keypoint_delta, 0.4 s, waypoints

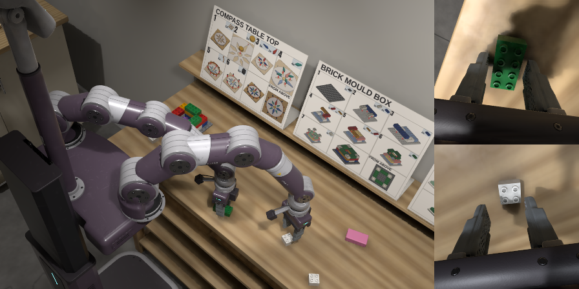R 272 1376 853, 1 100 0, -50 0 87, 44. L 52 1425 975, 0 100 0, 40 0 92, 44. Base. Camera 1448, 2 75 66, 100 -2 0

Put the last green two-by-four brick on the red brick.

L499500499483500461519501542 B500500500
